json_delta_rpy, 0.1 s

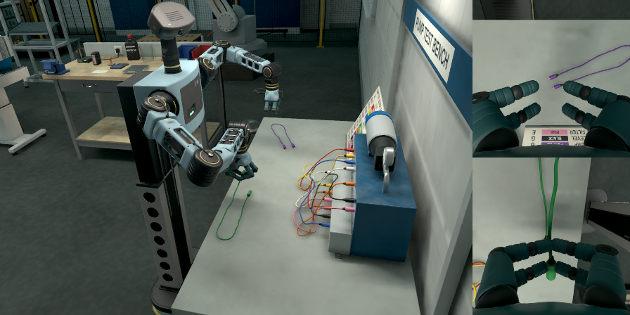R 304 -70 103, 1 0 -100, -100 3 -1, 0, tips 19 -4 107, 19 6 108, -19 12 107, -19 -12 107. L 346 392 189, 0 0 -100, 1 100 0, 29, tips 19 22 109, 19 -23 109, -19 -23 109, -19 23 109. Base. Camera 656 -1249 917, -26 83 -50, 96 26 -6

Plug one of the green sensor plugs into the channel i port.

{"right": {"position": {"x": 2.0, "y": 1.5, "z": -0.5}}, "left": {"position": {"x": 2.2, "y": 1.7, "z": -1.4}, "rotation": {"roll": -0.1, "pitch": 0.2, "yaw": 0.0}, "grip": 0.27}, "base": {"forward": 19.7, "left": 10.0, "turn_left": 0.0}}
